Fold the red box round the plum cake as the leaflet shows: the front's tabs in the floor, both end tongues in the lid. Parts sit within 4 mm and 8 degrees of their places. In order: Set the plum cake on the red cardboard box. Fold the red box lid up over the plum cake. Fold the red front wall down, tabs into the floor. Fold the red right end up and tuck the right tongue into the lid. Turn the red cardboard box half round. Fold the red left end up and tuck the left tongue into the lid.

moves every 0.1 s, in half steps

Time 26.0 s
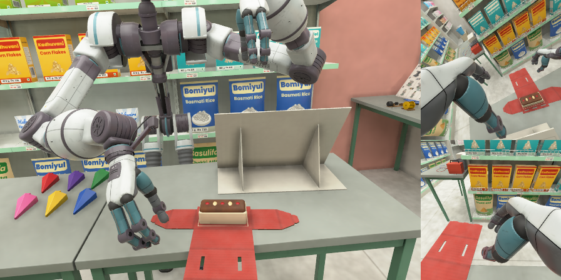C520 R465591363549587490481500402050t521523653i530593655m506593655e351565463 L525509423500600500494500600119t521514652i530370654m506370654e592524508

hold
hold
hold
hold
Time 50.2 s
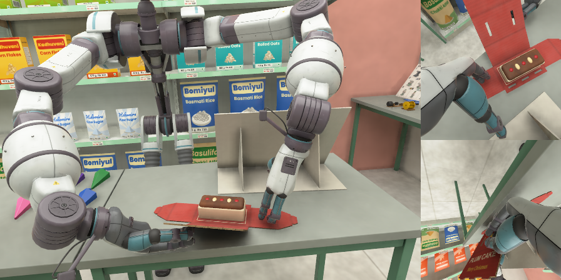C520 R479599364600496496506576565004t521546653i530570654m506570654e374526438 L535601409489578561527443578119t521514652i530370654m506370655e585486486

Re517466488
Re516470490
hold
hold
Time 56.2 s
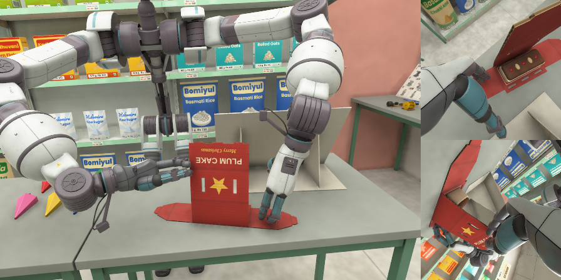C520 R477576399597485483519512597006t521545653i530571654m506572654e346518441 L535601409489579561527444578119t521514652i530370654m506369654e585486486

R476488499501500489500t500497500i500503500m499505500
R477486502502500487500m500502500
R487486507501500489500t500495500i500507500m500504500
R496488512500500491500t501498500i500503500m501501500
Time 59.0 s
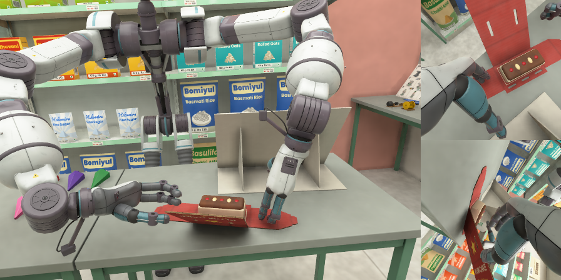C520 R469592380597516480520504598063t521516653i530599654m506600654e357514437 L535601409489579561527444578119t521514652i530370654m506370655e585486486

R504518484501502507500i500502500
R516506486
R528504485
R537504489 Lm498483496
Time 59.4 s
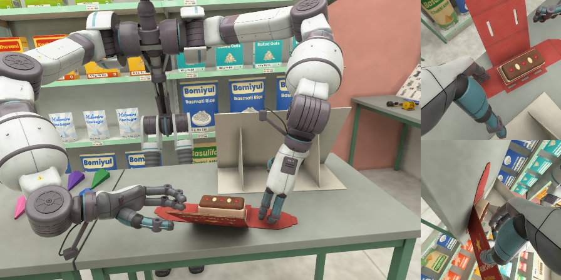C520 R473593378596519480520504598066t521515653i530601654m506601654e362516437 L535601409489579561527444578119t521514652i530370654m506370655e585486486

R535504493
R521502495
R508502497
hold
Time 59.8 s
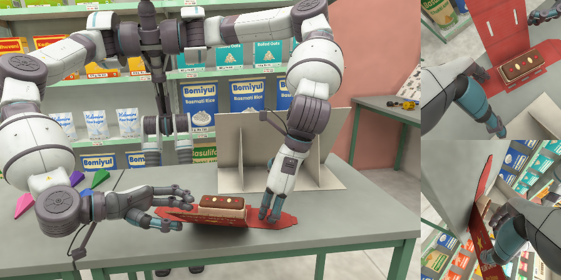C520 R476593377596519479520504598066t521515653i530601654m506601654e365517436 L535601409489579561527444578119t521514652i530370654m506370654e585486486

hold
R501496503501500498500t500501500i500499500
R503488508t500502500i500498500m500498500
R503484508500500496500t500504500m500499500
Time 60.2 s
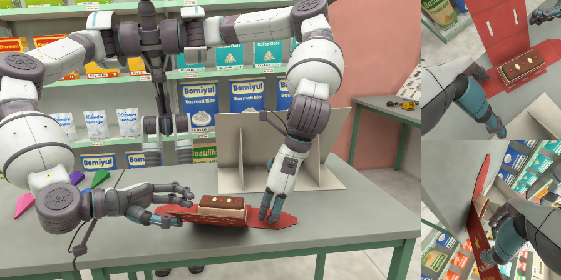C520 R477591379596518479520504598064t521516653i530600654m506600654e363516436 L535601409489579561527444578119t521514652i530370654m506370654e585486486

R500484504499498493500t500507500i500496500m500498500
R499484506498498490500t500511500i500493500m500497500
R501482507498500490500t500510499m500496499
R502482510498500490500t500499500i500499500m500498500e486496502
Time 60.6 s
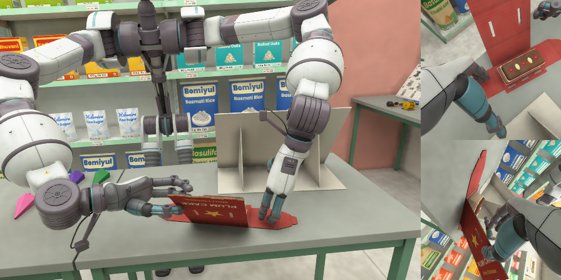C520 R476586381597511479520504598048t522526653i530594654m506597654e360516437 L535601409489579561527444578119t521514652i530370654m506370654e585486486

R504480513497498487500t500499500i500498500m500496500
R503478515497500487500i500497500m500496500
R503480517497500487500t500503500i500496500m500495500 Lm499484497
R502480514498498486500i500496500m500495500
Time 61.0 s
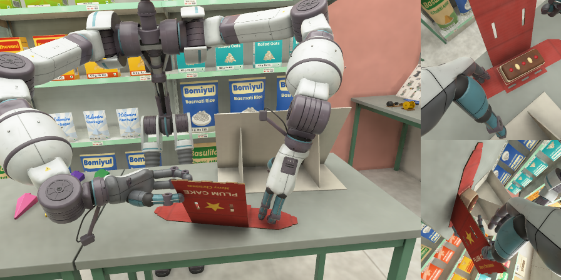C520 R477581385598501480520504598046t522525653i530591654m506592654e356515438 L535601409489579561527444578119t521514652i530370654m506369654e585486486

R503482515498498486500t500504500i500496500m500496500
R505484516497500487500i500496500m500495500
R507480517497500487500t499503500i500496500m500496500
R506482519497498487500t499503500i500496500m500496500
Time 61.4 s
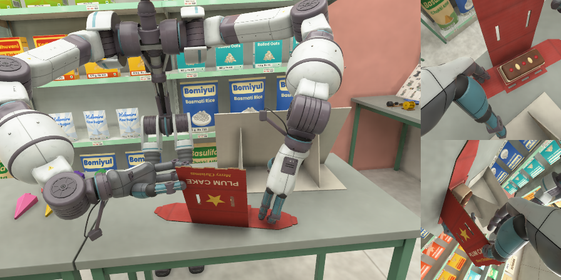C520 R478576389598491480520504598037t522528653i530586654m506586654e352517439 L535601409489579561527444578119t521514652i530370654m506370654e585486486

R505484521498498486500t499505500i500496500m500496500e489506504
R506488523498500486500t500504500i500496500m500496500
R508492524497500487500t500504500i500496500m500496500
R507490522499498488500t500504500i500496500m500496500
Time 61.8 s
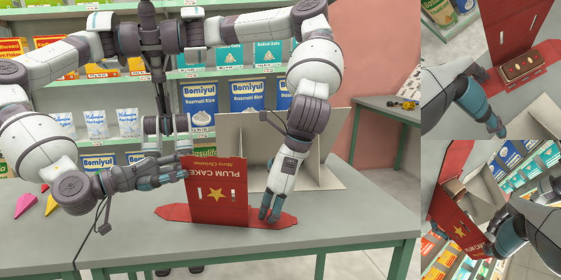C520 R479572394596482481520504598028t522532653i530581654m506581654e349519440 L535601409489579561527444578119t521514652i530370654m506369654e585486486

R506490519498498490500t500504500i500496500m500496500
R507492517498500490500t500504500i500496500m500496500
R506496514497500492500t500504500i500496500m500496500
R504500513499500493500t500504500m500497500
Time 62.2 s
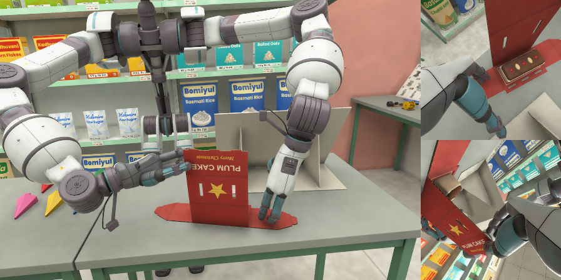C520 R480570398595475481520504598019t522537653i530576654m506576654e347522442 L535601409489579561527444578119t521514652i530370654m506370654e585486486

R504500509t500505500
R503502504499500497500t500501500m500501500 Lm498484497
Rt500505498i500497499m500499499
Rt500509497i500494498m500497499
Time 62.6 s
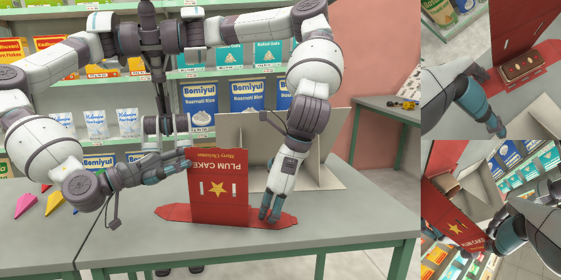C520 R480570400594473481521504598013t522541652i530573654m506575654e347523442 L535601408489579561527444578119t521514652i530370654m506370654e585486486

Rt501511497i500493498
hold
Rt501506498i500496499m500497499
Rt500502500i500498500m500498500
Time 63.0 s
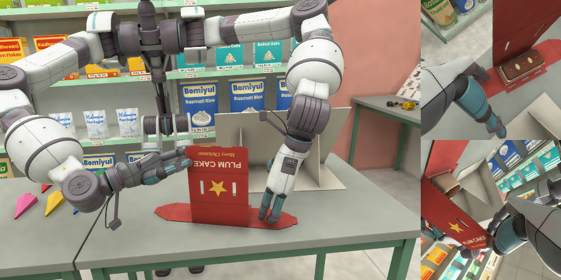C520 R481570400594473481520504598001t522548651i530569653m506572653e347523442 L535601409489579561527444578119t521514652i530370654m506370654e585486486

Rt500501500
hold
Rt501510497i500493498m500497499
Rt502516494i499490496m500495498
Ri499490496
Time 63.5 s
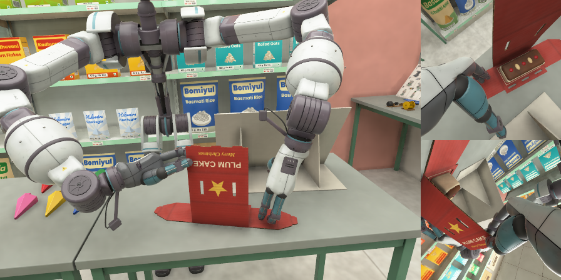C520 R480570400594473481520504598000t522550651i529568653m506569653e347523442 L535601408489579561527444578119t521514652i530370654m506370654e585486486

Rt502516494i499488495m501495498
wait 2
Rt502516494i500487495
hold
R503502499
R502502501497500501500
R501502503490500502500
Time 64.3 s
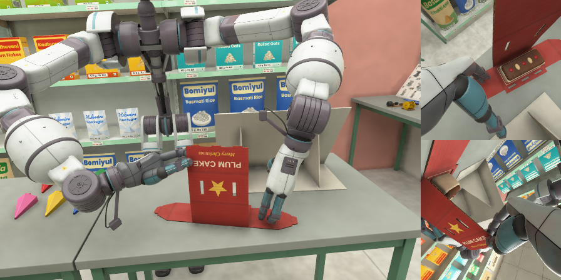C520 R480570400595473482520505598000t522549651i529567653m507568653e347523442 L535601408489579561527444578119t521514652i530370654m506370654e585486486

R501502507485500503500
R502504510482500504500
R504506511478500504500e493476496
R503506513472500506500
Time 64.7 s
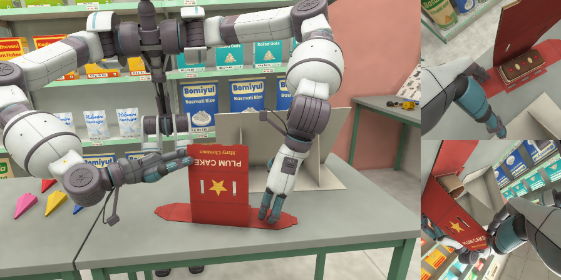C520 R481570403595473486520519596000t522549651i529567653m507568652e345520442 L535601409489579561527444578119t521514652i530370654m506369654e585486486

R503508513471500508500
R503508513471500508500
R503508513470500507500
R503510513470500507500 Lm499485497
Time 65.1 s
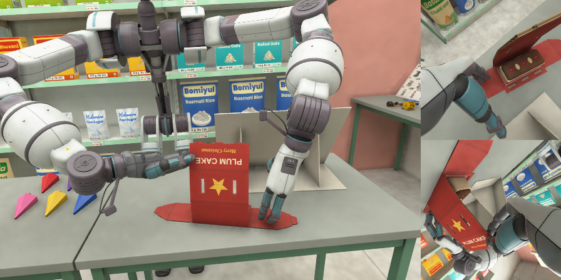C520 R482571406596475491519541589000t522549651i529567653m507567652e342515442 L535601409489579561527444578119t521514652i530370654m506369654e585486486

R503510513471500508500
R503510513471500508500t502518494i500486495m500497500
R504510511470500507500e492472498
R504510511470500507500
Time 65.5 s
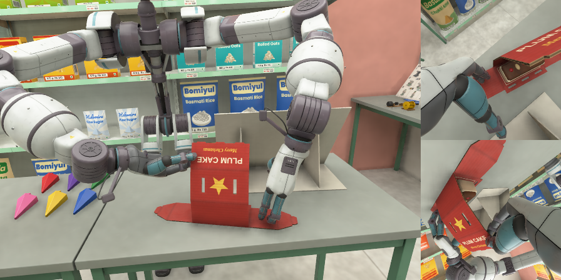C520 R482572410598478497516561578000t522549652i530567654m507567653e340510442 L535601409489579561527444578119t521514652i530370654m506369654e585486486

R506510510471500508500t503519493i500485494m500497499
R506512510471500508500
R506512510470500507500
R506512510470500507500
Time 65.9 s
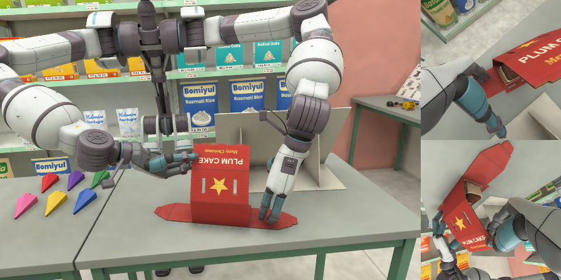C520 R483574413598482501513577562000t523549652i531568654m506566653e338505442 L535601409489579561527444578119t521514652i530370654m506369654e585486486

R507510508471500508500
R507512508470500507500e500470496 Lm499485498
R505512507470500507500
R505512507470502507500
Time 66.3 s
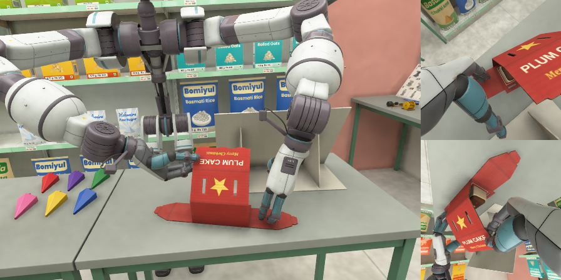C520 R484577416599488505509590543000t523549652i531568654m506566653e337500441 L535601408489579561527444578119t521514652i530370654m506370655e585486486

R505512507470502505500 Lm499485497
R504514509470500505500 L501516503
R507516508470500507500
R508514506471502508500
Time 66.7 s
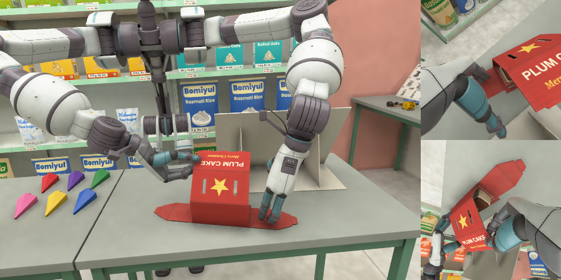C520 R484579419600493507505597522000t524549652i531568654m506565653e337496441 L535601408489579561527444578119t521514652i530370654m506370655e585486486

R505508503484502505500t501519492i498484493m500499500
R504504500495500502500
hold
hold
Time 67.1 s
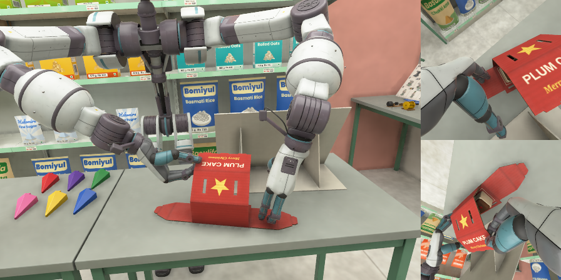C520 R484580420600496507503599515000t523549652i530568654m506566653e339493440 L535601408489579560527444578119t521514652i530370654m506370655e585486486

hold
hold
R504504497495500502500
R504508500487500503500 Lm499485496
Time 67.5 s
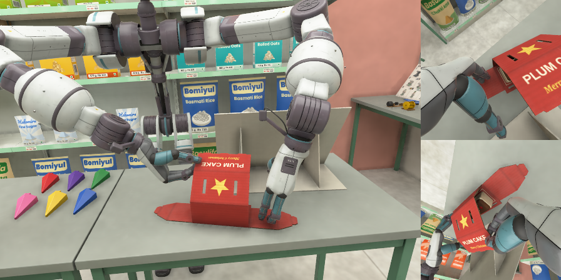C520 R484581420600497507502599512000t523549652i529568654m506566653e339493440 L535601408489579560527444578119t521514652i530370654m506370655e585486486

R505510503482500504500
R506512505478500504500
R505512503473500504500
R504516502470502505500
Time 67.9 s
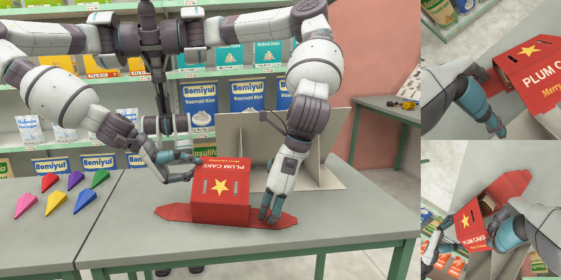C520 R485583421600501507499600494000t523549652i529568654m506566653e342488439 L535601408489579561527444578119t521514652i530370654m506369654e585486486

R504516502470502507500
R505514503470500507500 Lm498486498
R504514504471500508500t500519493i500482493
R504516504471500508500 L502516501
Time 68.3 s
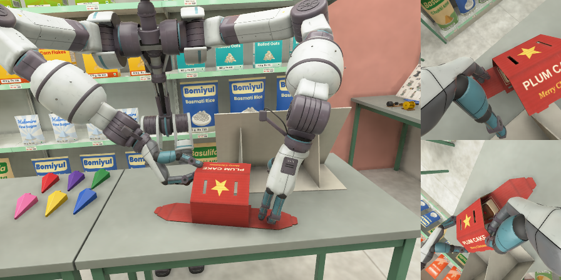C520 R485586422599508506494596472000t523549652i531568654m506566653e351480437 L535601408489579561527444578119t521514652i530370654m506370654e585486486

R505514503470502507500e555468490
R504514502470502505500
R504516502470500505500
R504516500470500507500e541494494
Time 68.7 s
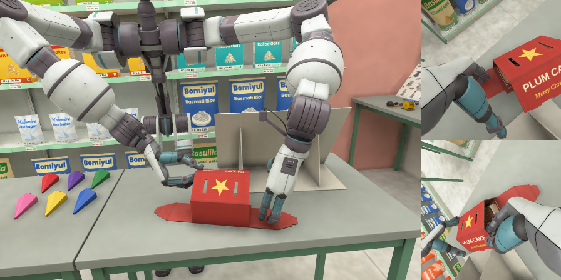C520 R485589423599513504490587451000t523549652i531567654m506566653e361475435 L535601408489579560527444578119t521514652i530370654m506370654e585487486

R504514500470502507500e530508495
R504514500470502505500e521518495
R504518500470500505500e514530494 Lm499485498
R505516498470500505500e507536495 Lm499484498
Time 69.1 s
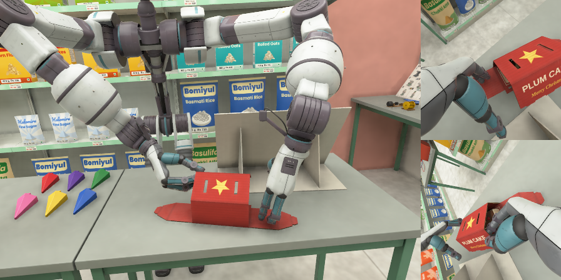C520 R485592424598519500486573433000t523549652i532567654m506566654e365477434 L535601408489579560527444578119t521514652i530370654m506370654e585486486

R504518500470500505500e500544496
R504518500470502505500e495552497
R504518497470502505500e491556500 L502514505
R504516497470500505500e488558501
